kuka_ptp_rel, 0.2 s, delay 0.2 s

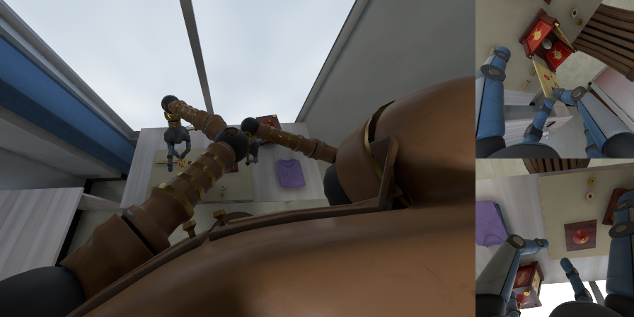R joints 76 45 -114 122 40 -97 30, 469 -220 1010, 0 0 -100, 93 37 0, 42, tips 0 -31 179, 142 0 161, 0 31 179, -146 0 158. L joints -59 68 103 84 -93 -92 32, 575 132 1063, -43 22 -88, -50 -87 2, 0, tips 0 8 178, 118 0 177, 0 -9 178, -115 0 177. Torso joints 624. Camera 95 -26 1847, 41 -15 -90, -35 -94 0

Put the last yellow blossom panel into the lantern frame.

R: GRIP(41.6)
L: PTP_REL {A1 0.25, A2 -0.39, A3 0.11, A4 -0.62, A5 0.31, A6 0.23, A7 0.33}
L: GRIP(0.3)
L: SET_middle({middle_x 1.0, middle_y 0.0, middle_z 0.5})
